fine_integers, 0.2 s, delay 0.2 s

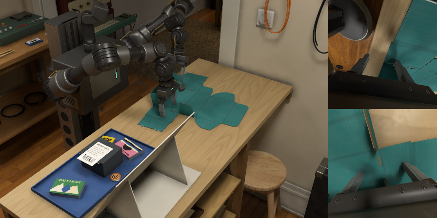R 525 -10 865, 5 1 -100, 14 -99 0, 110. L 402 218 882, 6 -34 -94, 99 14 1, 72. Base. Camera 1380 -1245 1879, -48 67 -56, 82 57 -1
52469,-1035,86511,-31279,-2176,-848,10957,40221,21808,88227,18702,21556,-3225,7237,0,0,0

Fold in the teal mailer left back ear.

52618,-1048,85496,-31283,-2176,-832,10966,40244,23119,91030,20687,20038,-3015,7637,-15,0,1
